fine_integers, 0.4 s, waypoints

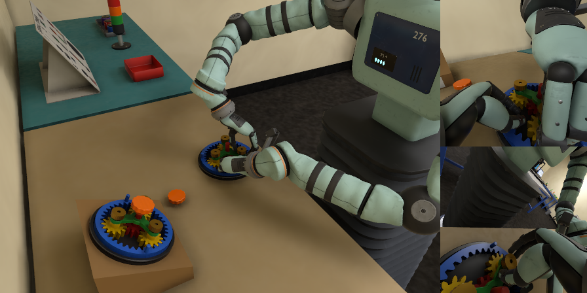R 382 -160 52, 0 0 -100, -58 81 0, 30, tips 12 18 104, 18 61 105, 3 61 105. L 426 -148 17, -24 -65 -73, -93 36 -1, 0, tips 14 -31 105, 13 -49 106, 5 -37 63. Base. Camera 765 490 620, -35 -72 -60, -90 44 0
38230,-16028,5161,-9604,29869,40,3018,1240,1838,10434,1770,6098,10503,340,6133,10466,42607,-14840,1689,13895,-20325,5670,0,1388,-3058,10458,1323,-4861,10565,454,-3662,6291,0,0,0

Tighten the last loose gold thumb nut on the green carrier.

38458,-16100,5109,-18627,25363,0,625,1397,3270,10137,1770,5169,10401,339,5735,10470,42637,-14812,630,13978,-20379,5542,493,485,-2760,10455,1223,-5263,10665,449,-3651,6288,-6,1,1
